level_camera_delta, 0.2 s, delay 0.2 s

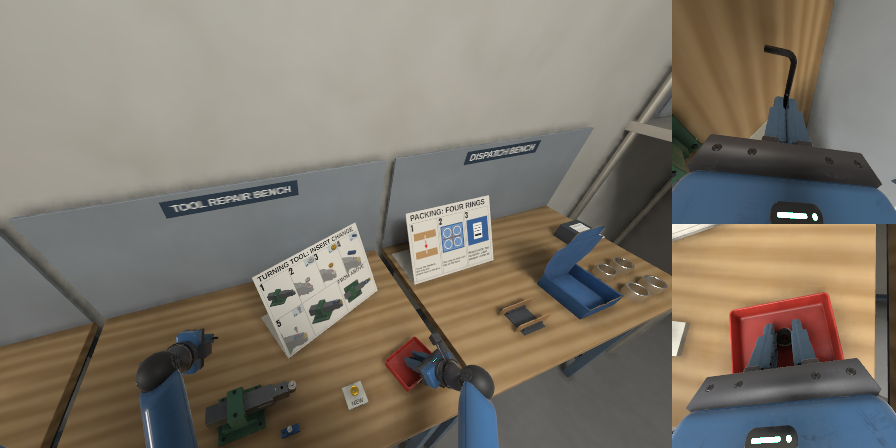R 241 829 371, -40 72 57, 82 0 58, 24. L -374 724 379, -5 73 68, -6 -68 73, 6. Base. Camera 860, 0 62 79, 100 0 0

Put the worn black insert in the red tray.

R500506499500500500497 L500500500500500500494 B500500500
